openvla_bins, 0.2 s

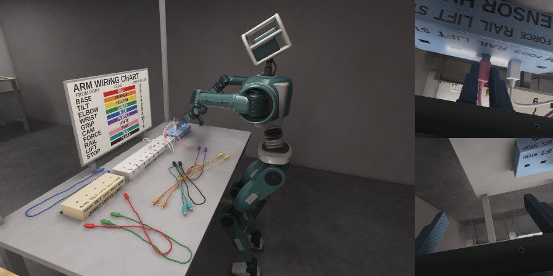R -12 -270 1650, -64 61 47, -30 36 -88, 110. L -192 -93 1540, -75 46 47, -32 36 -88, 15. Base. Camera 598, 3 -92 -39

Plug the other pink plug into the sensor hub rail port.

128 128 128 128 128 128 255 128 133 130 128 128 128 0 128 128 128
